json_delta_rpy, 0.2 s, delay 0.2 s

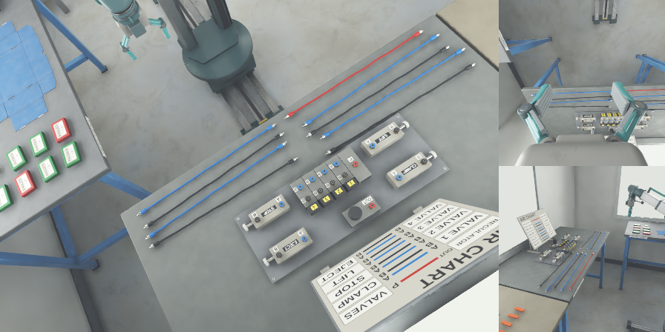R 661 -283 320, 0 0 -100, 0 100 0, 96. Base. Camera 1414 -243 1066, -36 1 -93, 51 84 -19

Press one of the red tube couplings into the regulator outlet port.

{"base": {"forward": 58.9, "left": 0.0, "turn_left": 0.0}}
